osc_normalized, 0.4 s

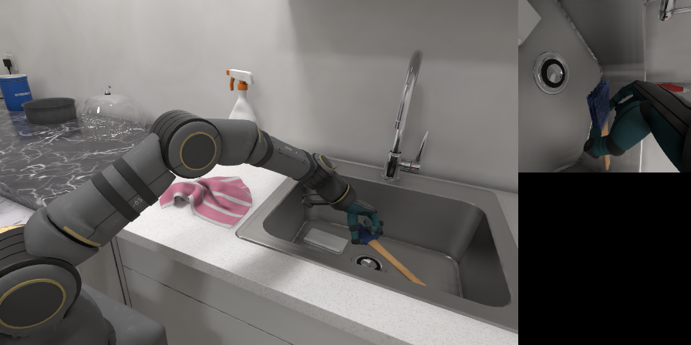R 551 -371 868, -33 -47 -82, 82 -58 0, 20, tips 16 17 91, 14 60 92, 5 38 52. Camera -71 -386 1313, 81 40 -43, 45 -89 2

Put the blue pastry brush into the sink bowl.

[0.001, -0.005, -0.506, 0.000, 0.000, 0.000, 0.88, -0.001, 0.048, -0.023, 0.011, -0.038, -0.027, 0.000, 0.000, 0.000]
